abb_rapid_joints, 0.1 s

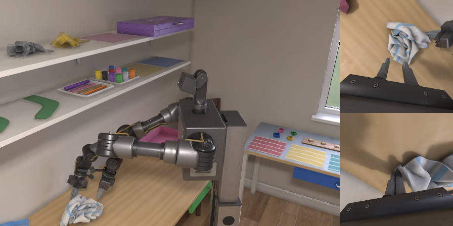R joints 68 0 -114 13 -32 31 67, 726 -127 18, 28 42 -86, -84 55 0, 2. L joints 96 -3 -121 97 -62 -22 9, 546 19 156, 43 0 -90, 0 -100 0, 34. Torso joints 791. Base. Camera 263 1344 1152, -5 -92 -38, -100 5 2
T_ROB_R: MoveAbsJ [67.5,0.1,-113.8,13.3,-32.5,30.9,67.2], vmax, fine, tool0;
T_ROB_R: g_MoveTo 2.2;
T_ROB_L: MoveAbsJ [96.2,-2.7,-120.7,96.5,-62.3,-22.1,8.9], vmax, fine, tool0;
T_ROB_L: g_MoveTo 34.3;
Set_torso [790.9];
Set_base [0.0,0.0,0.0];

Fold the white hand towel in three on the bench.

T_ROB_R: MoveAbsJ [67.3,0.0,-113.4,13.5,-32.9,30.5,66.8], vmax, fine, tool0;
T_ROB_R: g_MoveTo 0.5;
T_ROB_L: MoveAbsJ [96.2,-2.7,-120.7,96.4,-62.3,-22.0,8.8], vmax, fine, tool0;
Set_base [0.1,0.0,0.0];
